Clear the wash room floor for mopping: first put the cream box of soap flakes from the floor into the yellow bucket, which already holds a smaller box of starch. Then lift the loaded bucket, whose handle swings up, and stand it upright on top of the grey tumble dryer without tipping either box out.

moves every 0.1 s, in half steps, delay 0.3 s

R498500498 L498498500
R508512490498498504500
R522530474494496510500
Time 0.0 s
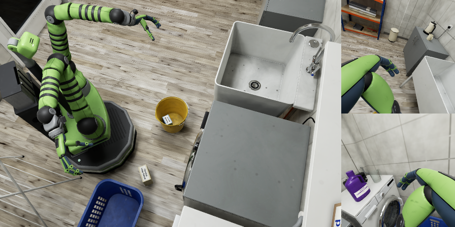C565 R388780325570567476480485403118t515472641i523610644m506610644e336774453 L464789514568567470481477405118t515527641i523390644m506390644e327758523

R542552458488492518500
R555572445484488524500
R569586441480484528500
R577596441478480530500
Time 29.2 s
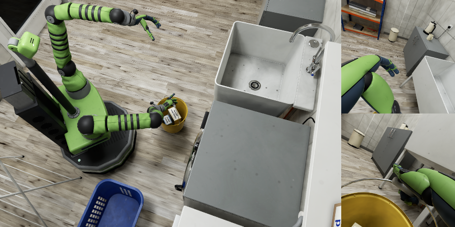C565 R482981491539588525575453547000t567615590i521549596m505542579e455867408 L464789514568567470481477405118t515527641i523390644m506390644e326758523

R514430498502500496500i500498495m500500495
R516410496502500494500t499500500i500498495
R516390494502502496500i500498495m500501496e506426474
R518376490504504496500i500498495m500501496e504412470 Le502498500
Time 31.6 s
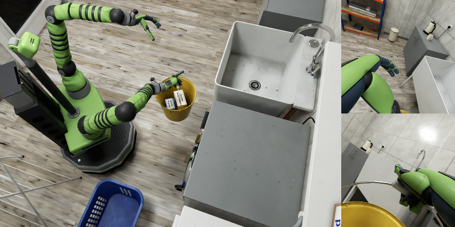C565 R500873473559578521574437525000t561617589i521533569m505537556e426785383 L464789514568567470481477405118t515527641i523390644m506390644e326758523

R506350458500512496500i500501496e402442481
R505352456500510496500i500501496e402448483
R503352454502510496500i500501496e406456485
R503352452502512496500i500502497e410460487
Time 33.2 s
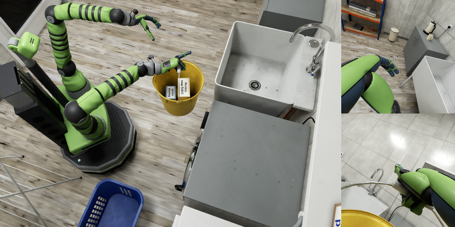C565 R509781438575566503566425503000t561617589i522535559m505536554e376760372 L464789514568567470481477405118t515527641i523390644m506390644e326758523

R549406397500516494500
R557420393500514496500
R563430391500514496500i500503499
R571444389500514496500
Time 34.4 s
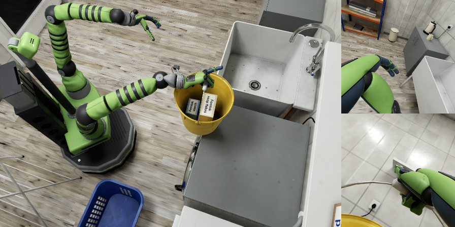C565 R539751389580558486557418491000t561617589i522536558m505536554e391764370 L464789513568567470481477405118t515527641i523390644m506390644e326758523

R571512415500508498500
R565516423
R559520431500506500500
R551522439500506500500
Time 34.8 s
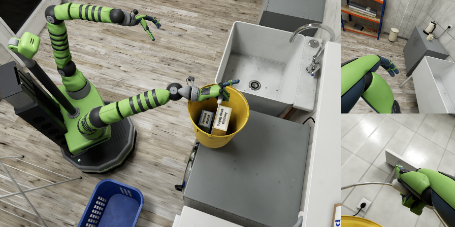C565 R556752370581556481555417488000t561617589i522536558m505536554e407773370 L464789513568567470481477405118t515527641i523390644m506390644e326758523

R545524445
R537526456500504500500
R532528464
R524528474500502500500
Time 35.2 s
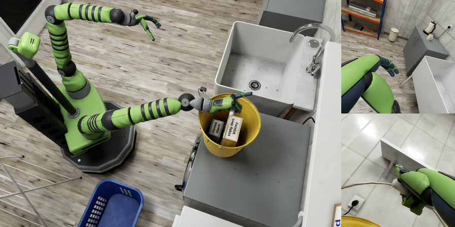C565 R565756360581555479553417487000t561617589i522536558m505536554e416780369 L464789513568567470481477405118t515527641i523390644m506390644e326758523

R518528480
R510524488
R504520494
R498512498
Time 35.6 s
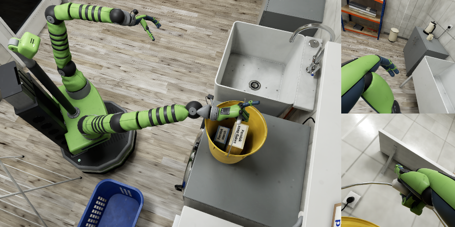C565 R572761353581554478552416486000t561617589i522536558m505536554e424786369 L464789513568567470481477405118t515527641i523390644m506390644e326758523

hold
Ri500503499
hold
hold
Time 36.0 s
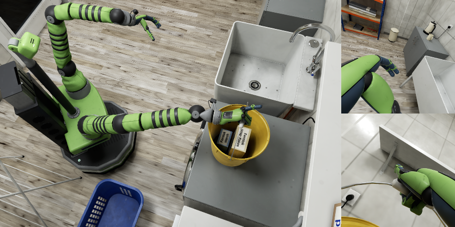C565 R575765351581553477552416486000t561617589i522537558m505536554e425788369 L464789513568567470481477405118t515527641i523390644m506390644e326758523

Rt503499501i500503499
R496492502498500502500t507498501
Rt509496502
Rt509496502
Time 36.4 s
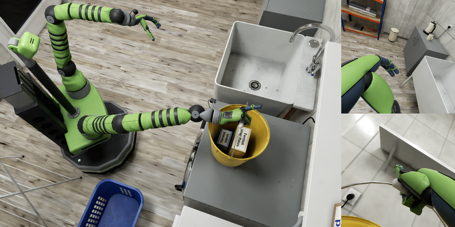C565 R574765351581554477552416486000t561617589i522538558m505537554e425788369 L464789514568567470481477405118t515527641i523390644m506390644e326758523

hold
L496498502
R494492502500500504500
hold
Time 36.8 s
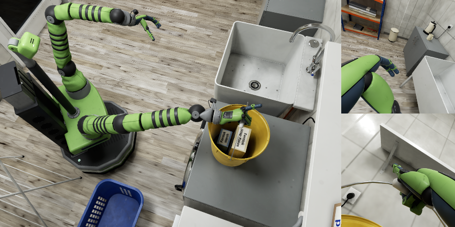C565 R575765351580555477553416486000t570614591i522538557m505537555e426789369 L464789513568567470481477405118t515527641i523390644m506390644e326758523

hold
R490492502500500502500
hold
R494492502
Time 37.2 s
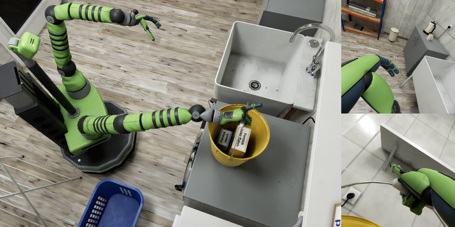C565 R575765351580555477554417487000t573612592i522538557m505537555e427790369 L464789513568567470481477405118t515527641i523390644m506390644e326758523

R494492502500500504500
R494492504
hold
hold
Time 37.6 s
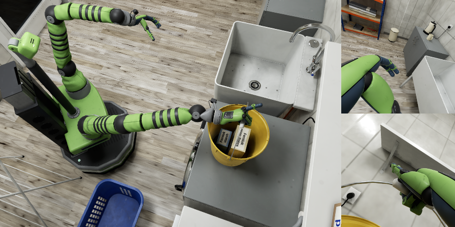C565 R575765351580555476553416487000t573612592i522538557m505536554e427790369 L464789513568567470481477405118t515527641i523390644m506390644e326758523

hold
R492500502502500500500i500501499m500500499
Ri499498520m500496522
Ri499515550m500512555
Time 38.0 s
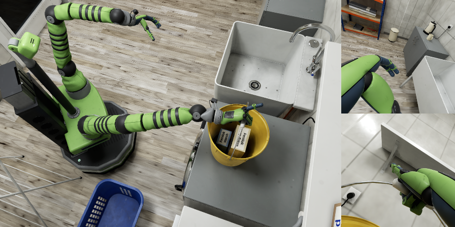C565 R576764351580555476554417487000t573612592i522538557m505536554e428791370 L464789513568567470481477405118t515527641i523390644m506390644e326758523

R492498504i500542559m500546569
Ri502549540m500550547
Ri501534515m500531514
Ri500510502m500512503
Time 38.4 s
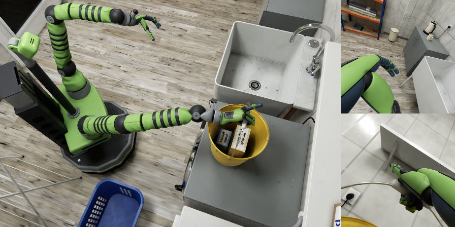C565 R575764351580555477553416487000t573612592i521541597m505538597e427790369 L464789513568567470481477405118t515527641i523390644m506390644e326758523

Ri500499499
R492496504500500498500i500496499
R476488506502502494500
R462480510
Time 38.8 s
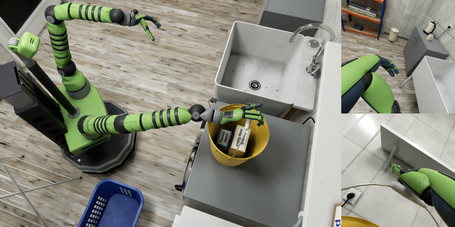C565 R575764351580555477554417487000t573612592i522584623m505581627e427790369 L464789514568567470481477405118t515527641i523390644m506390644e326758523

R442466517
R424450521
R404438527
R386432533
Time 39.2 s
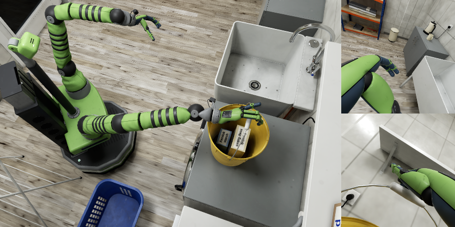C565 R572763352581554477552416486000t573612592i522580622m505584629e421784368 L464789513568567470481477405118t515527641i523390644m506390644e326758523

R378442535
R380456535
R388472531
R400480527
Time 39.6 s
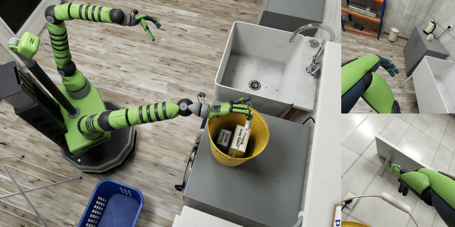C565 R560755355581553477551415486000t573612592i522580622m505584629e409775367 L464789513568567470481477405118t515527641i523390644m506390644e326758523

R414486523
R428488521
R448492515
R468494510
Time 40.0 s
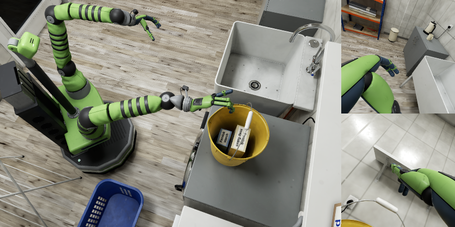C565 R540749360581553477551415486000t573612592i522580622m505584629e387764368 L464789513568567470481477405118t515527641i523390644m506390644e326758523

hold
hold
hold
hold
